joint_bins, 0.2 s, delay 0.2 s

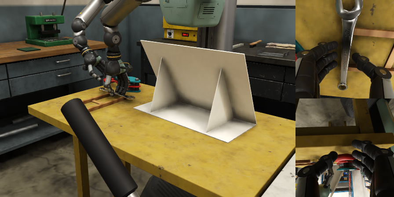R joints 81 59 -117 96 -49 34 -78, 402 -235 892, -30 61 -73, -90 -44 0, 28, tips 0 -23 144, 23 22 146, 0 22 146, -23 22 146. L joints 87 10 -113 99 -66 -4 19, 424 3 886, -5 -1 -100, 93 36 -5, 28, tips 0 23 145, 23 -22 147, 0 -22 147, -23 -22 147. Torso joints 828. Base. Camera 864 1139 1263, -44 -84 -32, -89 46 0

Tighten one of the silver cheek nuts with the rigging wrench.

128 128 128 128 128 128 128 57 128 128 128 128 128 128 128 128 128 128 128 128 128 128 128 128 128 128 128 47 128 125 128 128 130 128 128 131 128 128 131 128 128 128 128 128
